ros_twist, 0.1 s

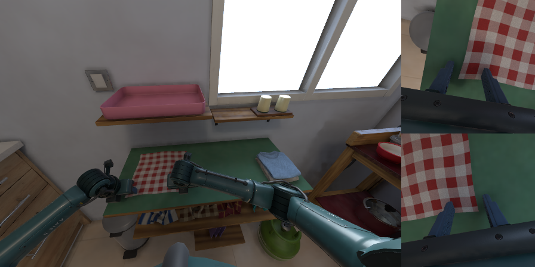R 476 9 27, 41 2 -91, -3 -100 -4, 50. L 484 243 19, 42 -5 -91, -2 -100 5, 50. Base. Head -8 35. Camera 117 -12 547, 81 -11 -58, -14 -99 0

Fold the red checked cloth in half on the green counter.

right_twist: {linear: {x: 0.001, y: -0.001, z: -0.018}, angular: {x: 0.00, y: 0.00, z: 0.00}}
right_gripper: {position: 0.050}
left_twist: {linear: {x: 0.004, y: 0.000, z: -0.015}, angular: {x: 0.00, y: 0.00, z: 0.00}}
left_gripper: {position: 0.050}
cmd_vel: {linear: {x: 0.000, y: 0.000}, angular: {z: 0.00}}
head: {pan: 0.00, tilt: 0.00}
